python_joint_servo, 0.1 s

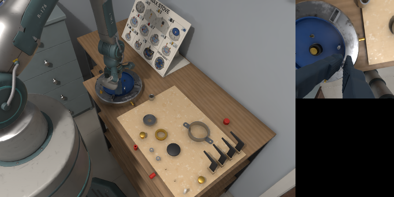R joints -17 57 119 1 4 -126, 443 130 86, 0 0 -100, -60 -80 0, 7. Torso joints 395. Camera 70 -460 893, 43 45 -78, 72 -69 -1
arm.servo_j([-0.305, 1.001, 2.070, 0.011, 0.067, -2.198])
arm.gripper.move(0.007)
torso.move(0.395)

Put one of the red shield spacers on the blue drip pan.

arm.servo_j([-0.295, 0.967, 2.096, 0.009, 0.076, -2.128])
arm.gripper.move(0.021)
